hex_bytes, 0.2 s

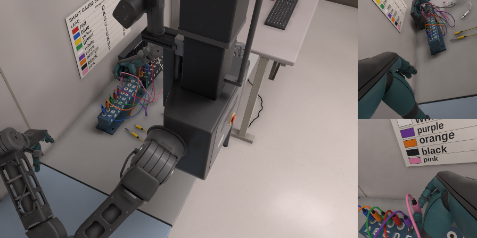R -225 994 1067, -30 69 -66, -91 1 42, 3, tips 17 34 106, 18 58 108, 7 45 62, -10 43 56. L -427 922 626, 0 100 0, -10 0 -100, 96, tips 15 12 123, 21 -106 124, 4 -106 125, -13 -107 122. Base. Camera 1148, 3 76 65, 100 -3 0

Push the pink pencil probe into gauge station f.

7A67F3893800800800FFF8008008007FB7F37FF800800800800800800800800800800800800000800800800800800800800800800800800800800800800
